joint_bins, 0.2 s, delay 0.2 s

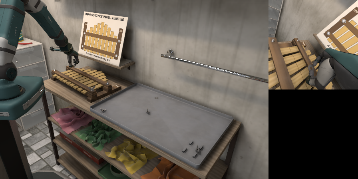R joints -73 24 119 0 0, 200 511 128, 0 0 -100, 29 96 0, 8, tips 18 30 106, 18 62 108, 6 44 67. Torso joints 618. Base. Camera 662 -819 650, -4 89 -46, 100 4 0

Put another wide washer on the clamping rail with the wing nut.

128 128 128 128 128 15 128 128 128 128 128 128 128 128 128 128 128 128 146
